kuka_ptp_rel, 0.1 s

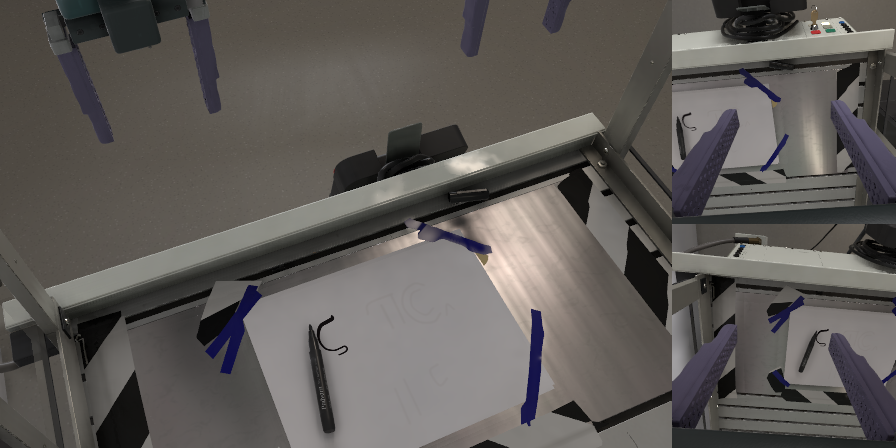R joints 83 45 -62 80 -99 112 -148, 394 -262 283, 0 0 -100, 0 100 0, 80. L joints 77 13 -57 76 69 -115 54, 394 80 261, 0 0 -100, 0 100 0, 80. Torso joints 605. Camera 816 -271 693, -53 21 -82, 37 93 0

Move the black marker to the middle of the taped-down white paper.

R: GRIP(40.0)
